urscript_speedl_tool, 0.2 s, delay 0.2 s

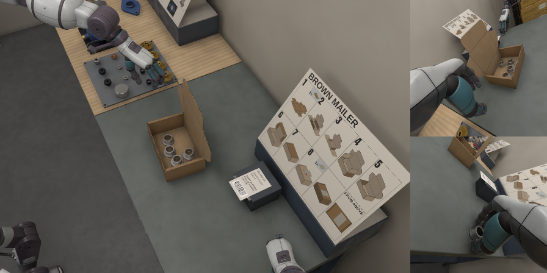R 216 1176 390, 20 97 14, -14 -11 98, 46, tips 20 25 153, 30 91 155, 5 91 155. L -213 1043 999, 12 99 -5, -91 13 38, 48, tips 21 -23 153, 30 -92 155, 6 -93 155. Base. Camera 1201, 0 81 59, 100 0 0

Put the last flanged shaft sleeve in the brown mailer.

speedl(in_tool([-0.002, 0.000, 0.002, 0.00, 0.00, 0.00]), a=5) # right
rq_move(181) # right
set_thumb([0.000, 0.021, -0.001]) # right
set_index([0.000, -0.025, -0.002]) # right
set_middle([0.000, -0.023, -0.002]) # right
speedl(in_tool([0.000, 0.000, 0.000, 0.00, 0.00, 0.00]), a=5) # left
rq_move(151) # left
set_thumb([0.000, 0.000, 0.000]) # left
set_index([0.000, 0.000, 0.000]) # left
set_middle([0.000, 0.000, 0.000]) # left
set_base([0.000, 0.000, 0.00])
